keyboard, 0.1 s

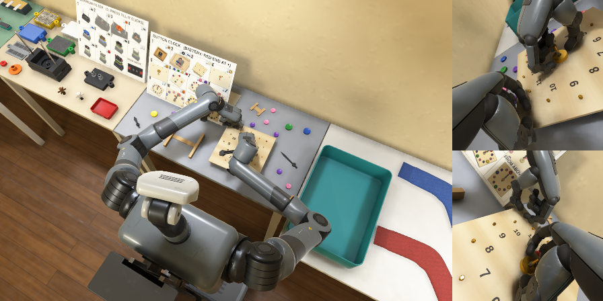R 30 1241 625, 1 100 -1, 11 0 99, 18, tips 17 23 108, 26 70 109, 6 44 74, -13 40 65. L -17 1242 742, 0 100 0, -99 0 16, 0, tips 17 -35 107, 25 -59 109, 6 -44 75, -13 -40 67. Base. Camera 1283, -3 89 45, 100 4 0

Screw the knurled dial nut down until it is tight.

R> a1 q10 middle 0 0 1 L> z2
